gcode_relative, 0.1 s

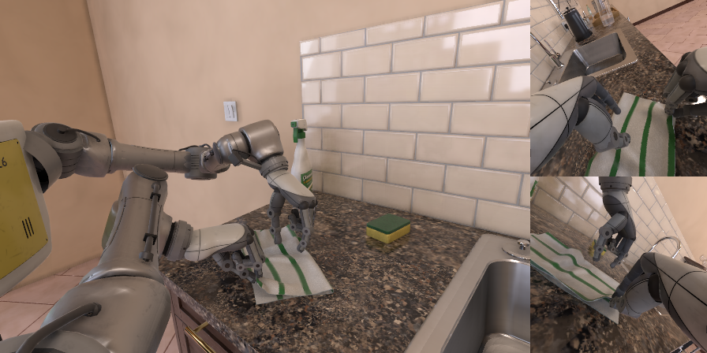R 548 45 953, 44 11 -89, 86 23 46, 0, tips 17 43 134, 18 54 135, 7 49 68, -11 46 60. L 617 118 975, -15 -17 -97, -82 58 3, 24, tips 14 -23 134, 16 -79 135, 7 -47 80, -11 -44 71. Camera 596 -445 1284, -3 96 -28, 100 1 -7

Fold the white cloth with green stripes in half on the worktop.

T2 G91 G1 X-9.4 Y15.2 Z2.0 A1.6 B-0.6 C3.8 S24.0
